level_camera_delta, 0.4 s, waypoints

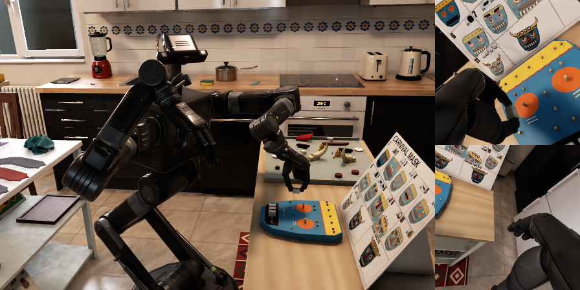R -66 361 920, 0 100 0, 83 0 -56, 96, tips 15 -12 123, 21 106 124, 4 106 125, -13 107 122, -28 104 102. L 236 559 1116, 0 100 0, -99 0 16, 8, tips 15 -31 124, 15 -64 125, 7 -45 63, -10 -43 56, -22 -41 51. Base. Camera 651, -1 34 94, 100 3 0

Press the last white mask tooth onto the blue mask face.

R500500501 L431516438500499500492t500492498i501508498m500500500r500500500l501501500 B500500500
